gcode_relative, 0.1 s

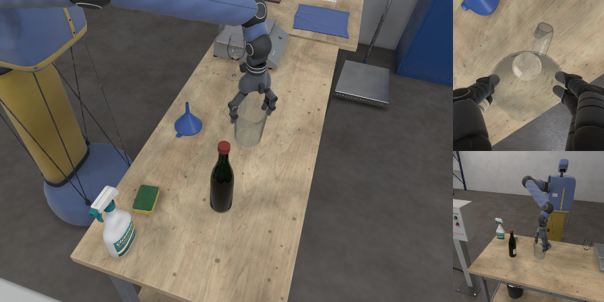R 982 -99 190, 2 0 -100, 72 70 1, 107, tips 0 -68 176, 15 61 178, -15 62 178. Camera 1145 -982 999, -18 64 -75, 95 31 4

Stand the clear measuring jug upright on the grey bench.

G91 G1 X-15.4 Y-22.9 Z3.5 A0.0 B0.0 C0.0 S92.7
